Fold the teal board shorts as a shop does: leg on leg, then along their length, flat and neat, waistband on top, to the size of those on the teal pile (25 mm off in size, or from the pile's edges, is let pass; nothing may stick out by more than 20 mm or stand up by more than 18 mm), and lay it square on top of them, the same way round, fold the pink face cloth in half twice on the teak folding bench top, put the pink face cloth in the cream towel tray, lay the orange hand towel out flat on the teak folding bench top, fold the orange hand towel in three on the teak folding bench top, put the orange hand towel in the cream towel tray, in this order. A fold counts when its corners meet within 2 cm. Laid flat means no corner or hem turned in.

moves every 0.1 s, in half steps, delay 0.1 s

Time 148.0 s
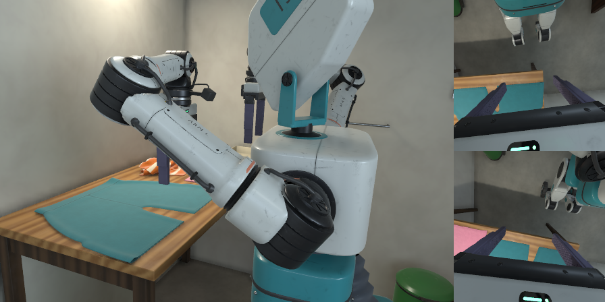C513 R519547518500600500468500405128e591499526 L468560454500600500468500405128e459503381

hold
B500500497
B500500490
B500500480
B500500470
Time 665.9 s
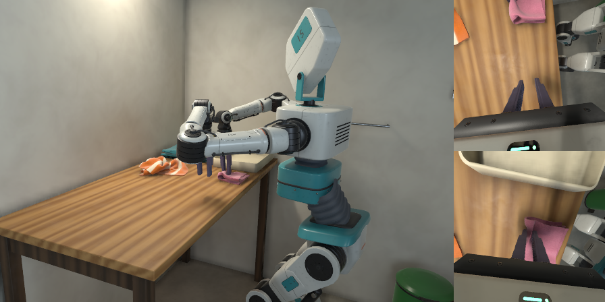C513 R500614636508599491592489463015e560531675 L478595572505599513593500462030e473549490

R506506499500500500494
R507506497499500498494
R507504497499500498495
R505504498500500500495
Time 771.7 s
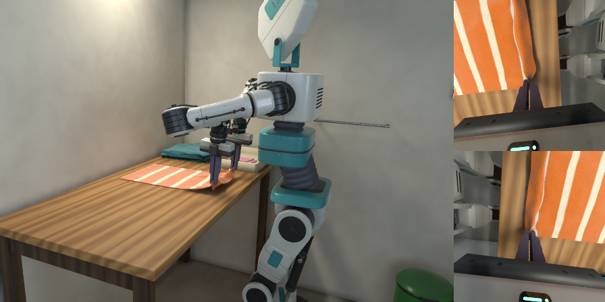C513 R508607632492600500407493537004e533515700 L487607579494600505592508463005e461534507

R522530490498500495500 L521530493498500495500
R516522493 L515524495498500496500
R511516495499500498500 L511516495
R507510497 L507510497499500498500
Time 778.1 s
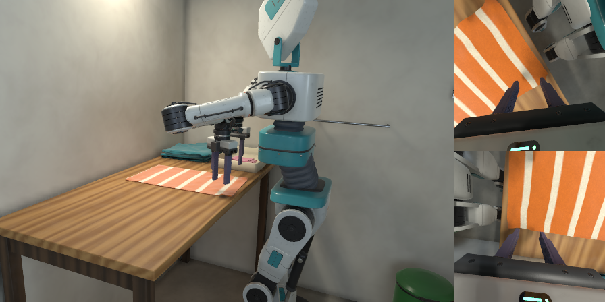C513 R507600636498600494407500538054e540513705 L494604580500600500567500426058e459532513

R484496513498500501500 L502504510500524500503
R487496510496500502500 L503504507500520500500
R492498506 L502502505500514500500
R495500504 L499502503500508500500
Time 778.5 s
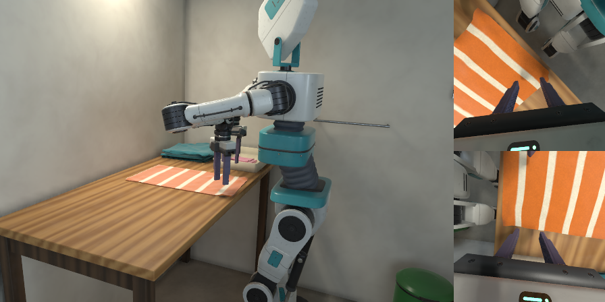C513 R503599639497600492407500537054e543512706 L494605582500600500551500414059e459532516

L498502501500504500500
L500500500
hold
hold
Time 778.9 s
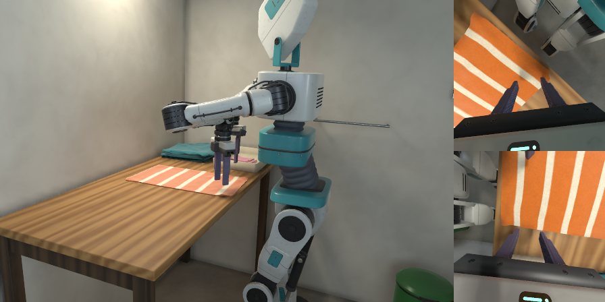C513 R502599639497600492407500537054e543512706 L494606582500600500547500412061e459532517

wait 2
L500504500
L500512500
L501522502
L501528502
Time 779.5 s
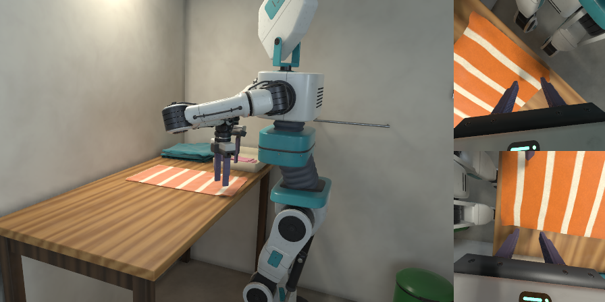C513 R502599639497600492407500537054e543512706 L494607582500600500547500412061e459533517

L503530501
L503530501502502499500
L501524502
L500514500500500500500
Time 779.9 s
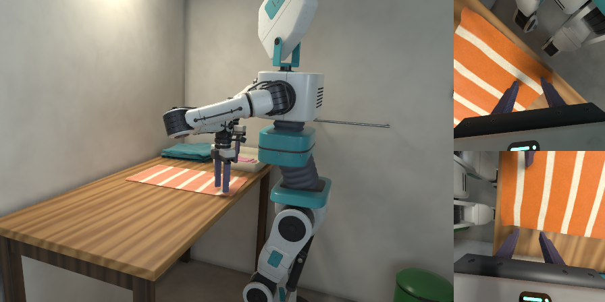C513 R502599639497600492407500537054e543512706 L495613583500600500547500412061e460536517

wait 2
L500500500500500500497
L500500500500500500496
hold
L500500500500500500509
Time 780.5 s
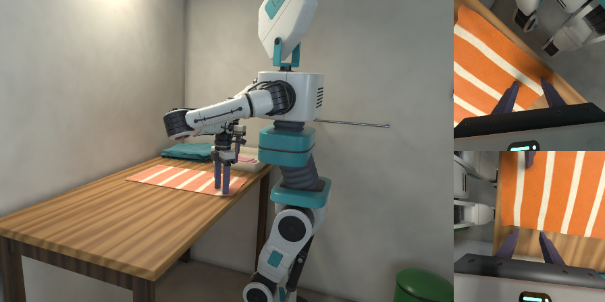C513 R502599639497600492407500537054e543512706 L495615583500600500547500412061e460537517

hold
hold
hold
L500502500
hold
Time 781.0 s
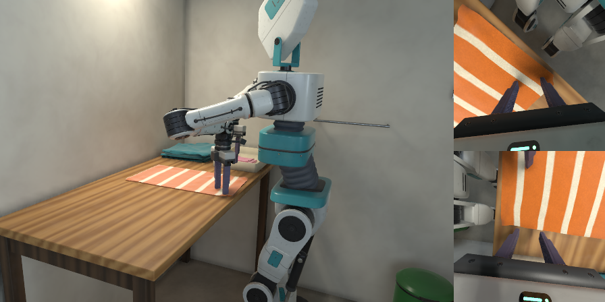C513 R502599639497600492407500537054e543512706 L495615583500600500547500412060e460537517

L500502500
L499502503500500500493
L498502505
L498502505500500500490
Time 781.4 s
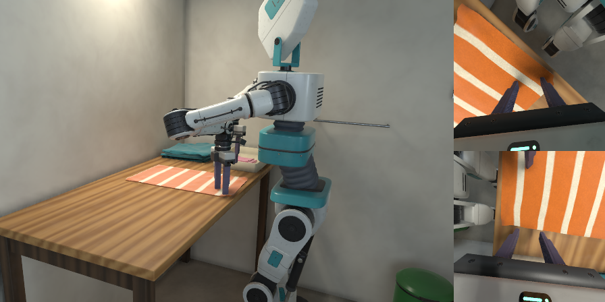C513 R502599639497600492407500537054e543512706 L495616583500600500547500412060e460537517

L496502506
L496502506500500500490
L496502506500500500490
L496504506500500500490
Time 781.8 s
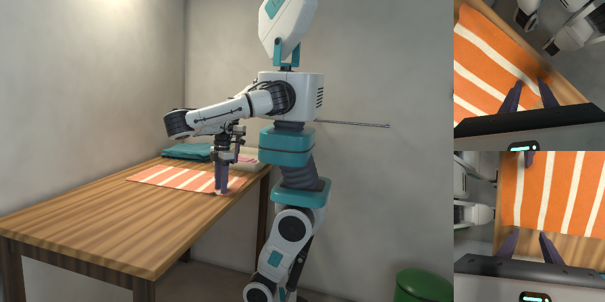C513 R502599639497600492407500537054e543512706 L494616584500600500547500412044e460538518

L496504506
L496504506500500500495
L496504506
L496504506502500499497
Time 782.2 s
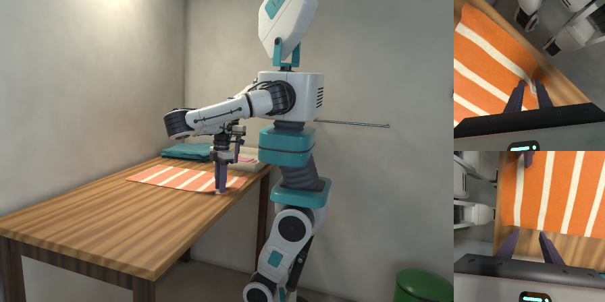C513 R502599639497600492407500537054e543512706 L493616585500600499547499412029e460538519

L496504506
hold
hold
hold
hold
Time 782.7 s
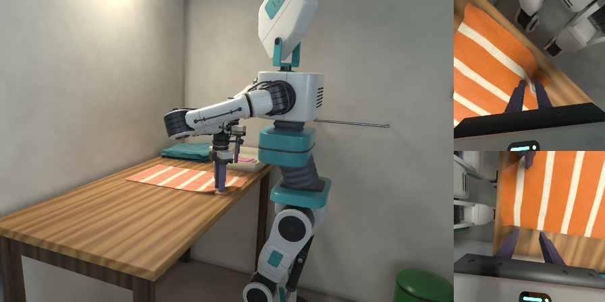C513 R502599639497600492407500537054e543512706 L493616586501600500547500412026e460538519

L500504500501500502506
L501504497
L502504495500500500512
L503504492
L503504492500500500507
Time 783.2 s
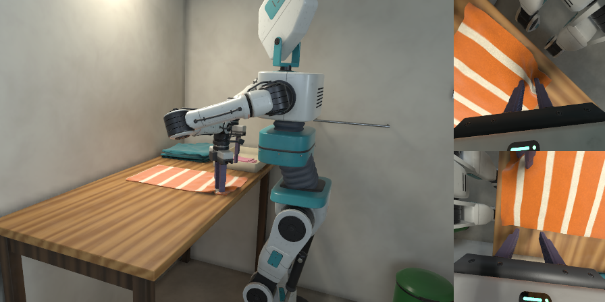C513 R502599639497600492407500537054e543512706 L493616586500600500547500412038e460538519

L503506492
L505506491498500501506
L504504489
L504504489499500498506
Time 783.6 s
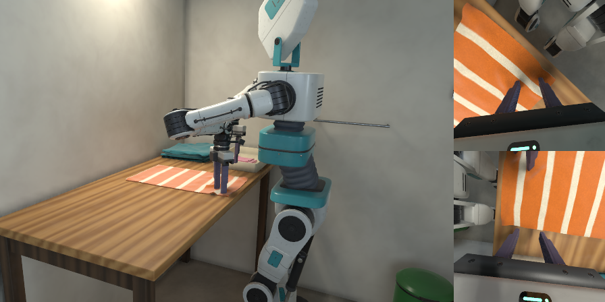C513 R502599639497600492407500537054e543512706 L494616585500600501547501412050e460538519

L504506489
L505504491500500500505
L505504491
L505504491
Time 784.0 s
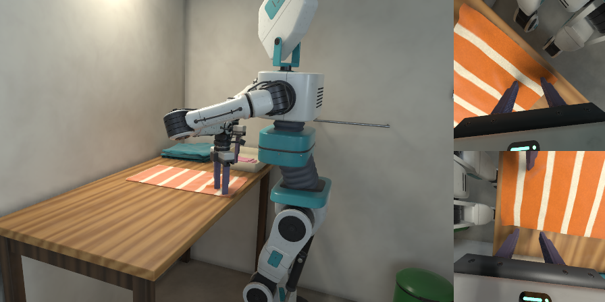C513 R502599639497600492407500537054e543512706 L494616584500600500547500412061e460538517

hold
hold
hold
L501496497
L501488497499500498497
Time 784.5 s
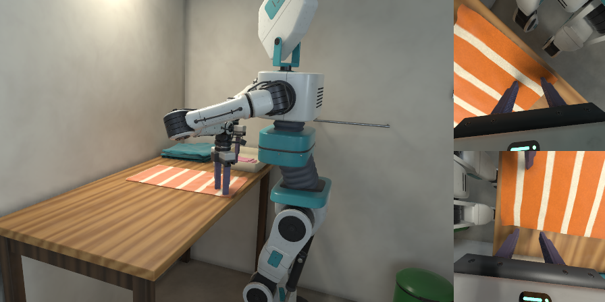C513 R502599639497600492407500537054e543512706 L495616583500600500547500412061e460538517

L499480498
L497472499498498501500
L495468498500486500500
L491468500503474497500
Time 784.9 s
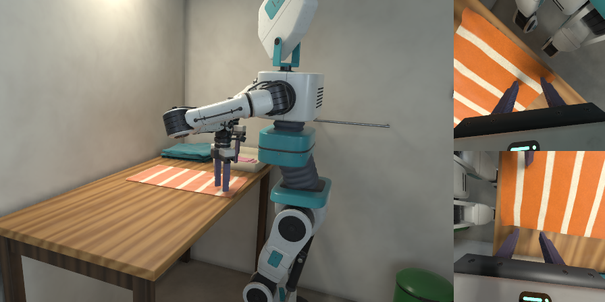C513 R502599639497600492407500537054e543512706 L495612582500600500547500412058e459536517

L486470497503468497500
L481470497503468497500
L475474498503468497500
L470478496504466498497
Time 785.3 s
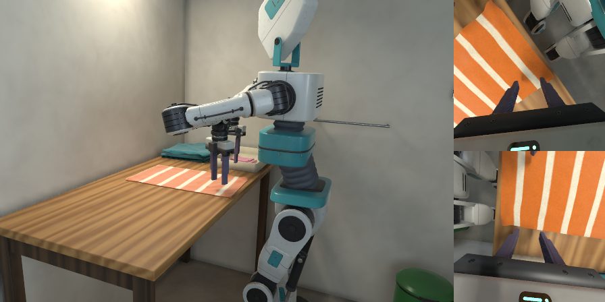C513 R502599639497600492407500537054e543512706 L492605582503600502566500425058e460533512

L465482494504466498500
L460486493503470497500
L463490494503474497500
L470494496504478498500
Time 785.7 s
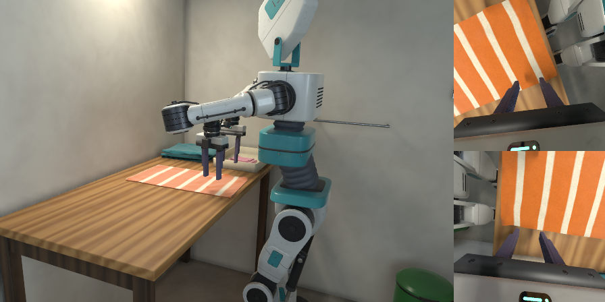C513 R502599639497600492407500537054e543512706 L484600581504600506583500444055e461531505

L479498496502486499500
L486500497500492500500
L493500499500496500500
hold
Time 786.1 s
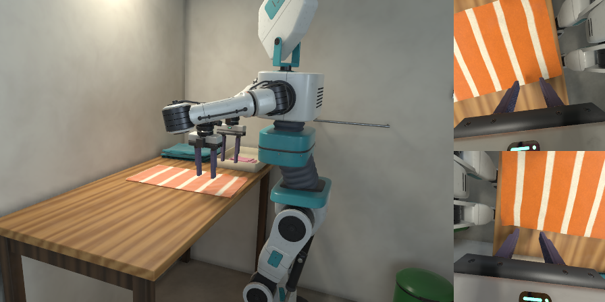C513 R502599639497600492407500537054e543512706 L479599580504600508589500454055e462530501

hold
hold
R492496501500502500500 L493498503500498500500
R484494503498504501500 L485494505502496499500
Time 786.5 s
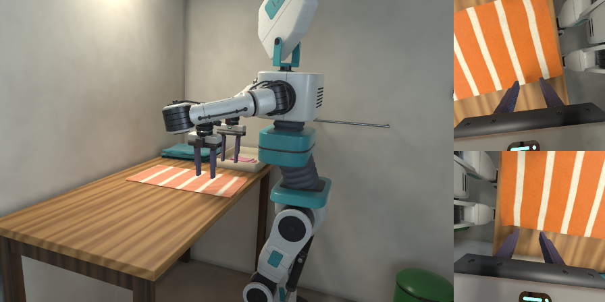C513 R502599639497600492407500538054e543512706 L478599580504600508589500455055e462530501

R471490508499506503500 L472490510503492501500
R459486511499508503500 L460486513503488501500
R447480514497510503500 L447482519504486500500
R436478517495512504500 L435478522506484499497
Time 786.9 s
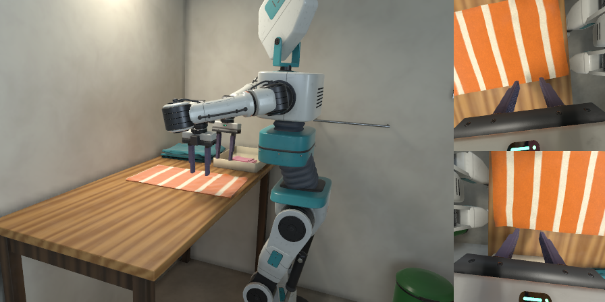C513 R495597641495599491410499543054e542512706 L471597582503599510592501461055e462529501

R430478520495514504500 L432476523507482501500
R428478520495516504497 L430478524507480501500
R428478520496516506500e482490488 L428480525505482502500e493486514
R427480519496514506500 L429480527505482502500
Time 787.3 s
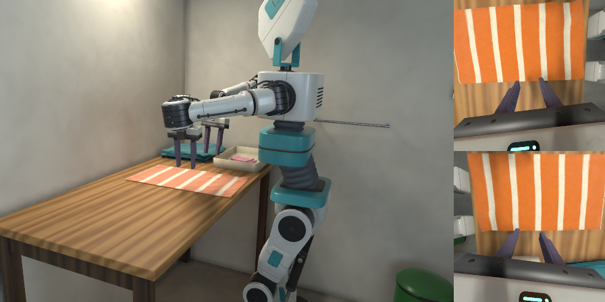C513 R479592646491599488415499553054e540511705 L456592588502599515597502475052e461527502

R426482521498514505500 L430482524507480501500
R426484521498516505500 L430484524507480501500
R428486520496516506500 L428486525507482501500
R426488521496514506500 L429486527507484501500
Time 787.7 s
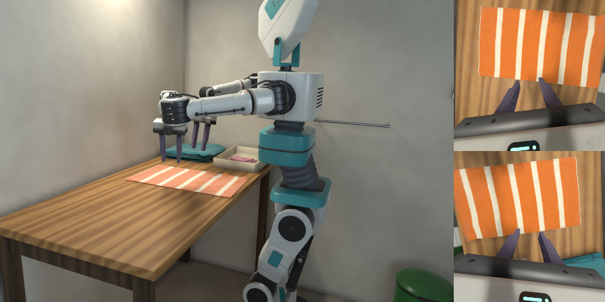C513 R463588650486598487422497562051e535510701 L440588593499598520599503489052e459525507

R426490521496514506500 L431488528508484503500
R426490521497514508500 L432490530508484503500
R425488522497514508500 L430490530505486502500
R425490522497516508500 L432488534506486504500
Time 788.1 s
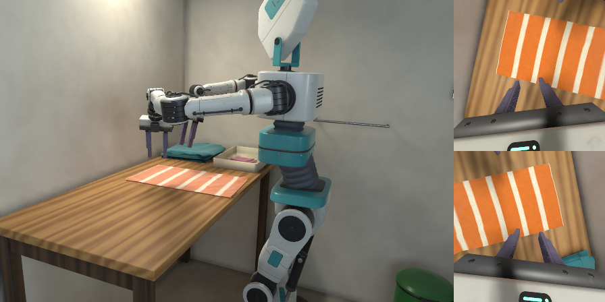C513 R448586655481597485428496569051e528511697 L426586599496597524600504500052e458525513

R425492522496516506500 L433490536508484503500
R425490522496514506500 L433492536508486503500
R426492521497514508500 L434494538508486503500
R428494520497514508500 L438494538508486503500
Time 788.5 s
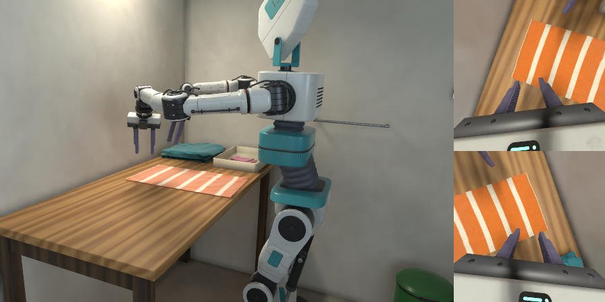C513 R432583660476596485437496577051e520513689 L411584607493596528599504511052e457524524

R438496518497512508500 L448496531505488502500
R450498515498510505500 L457496525503490503500
R465498511500506504500 L470498517503494503500
R478500505502504504500 L482500510503496501500
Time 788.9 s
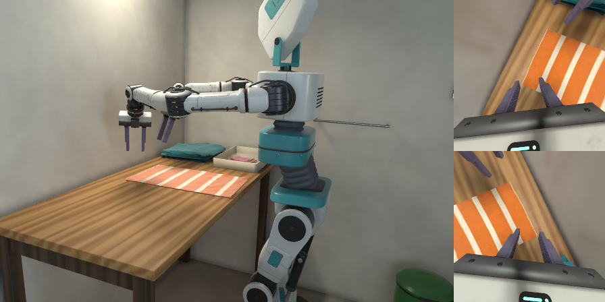C513 R417582664470594484444496583051e513515679 L399582614489594532598504521052e457523537

R490500502501502502500 L492500506
hold
hold
hold
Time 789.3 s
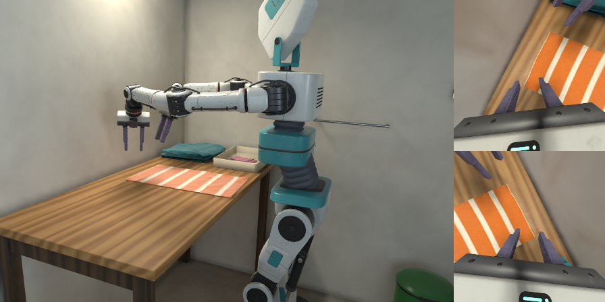C513 R415582664469594485445496584051e511516676 L397583615489594532597504522052e458522540

hold
R498508501e500504500 L500508500e499506498
R498522501e500518500 L500524500e499522498
R500538500e500536500 L498538501e499538498
R500548500e501548502 L498548501e500548500
